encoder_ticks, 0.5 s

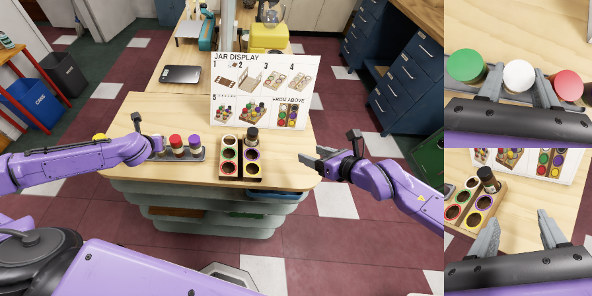R joints 65 72 100 124 48 36 14, 531 -157 153, 61 53 -59, 65 -76 0, 60. L joints 49 87 106 129 6 68 64, 492 374 89, 67 21 -71, 29 -96 0, 45. Torso joints 835. Base. Camera 121 20 661, 57 16 -81, 27 -96 0
2784,2864,3189,3460,2595,2455,2205,60,2611,3038,3250,3521,2117,2824,2778,45,835,0,0,2048

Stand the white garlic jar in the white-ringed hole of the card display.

2784,2864,3189,3460,2595,2455,2205,60,2716,3106,3317,3583,2289,2877,2633,35,835,0,0,2048
